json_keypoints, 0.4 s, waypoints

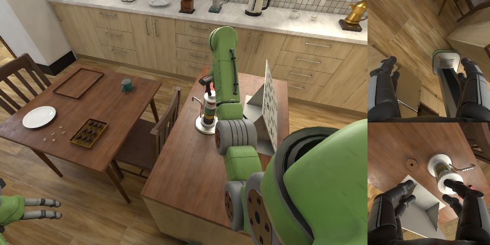R 545 -443 272, 1 -12 -99, 100 2 1, 61, tips 19 -38 147, 18 39 146, -18 38 146, -18 -38 147. L 415 307 202, 0 0 -100, 0 -100 0, 126, tips 18 74 147, 18 -74 147, -18 -74 147, -18 74 147. Base. Head -28 50. Camera 101 -37 796, 57 -30 -77, -47 -88 0
{"right": {"points": [543.6, -427.8, 391.1, 504.4, -443.6, 271.7, 585.0, -441.8, 272.2], "thumb": [18.6, -38.1, 146.7], "index": [18.4, 38.6, 146.4], "middle": [-18.4, 37.9, 146.4], "ring": [-18.4, -38.3, 146.6]}, "left": {"points": [415.6, 306.5, 321.7, 415.4, 233.7, 201.6, 415.5, 379.8, 201.9], "thumb": [18.4, 74.0, 146.6], "index": [18.4, -74.1, 146.5], "middle": [-18.4, -74.1, 146.5], "ring": [-18.4, 74.1, 146.5]}, "base": [0.0, 0.0, 0.000], "head": [-0.489, 0.871]}

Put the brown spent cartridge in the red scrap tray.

{"right": {"points": [466.0, -362.6, 243.2, 425.5, -415.9, 135.8, 506.3, -415.5, 135.4], "index": [18.4, 38.6, 146.5], "middle": [-18.4, 39.0, 146.3], "ring": [-18.4, -38.6, 146.6]}, "left": {"points": [416.2, 307.2, 321.3, 416.0, 234.2, 201.3, 416.1, 380.3, 201.4]}, "head": [-0.487, 0.871]}
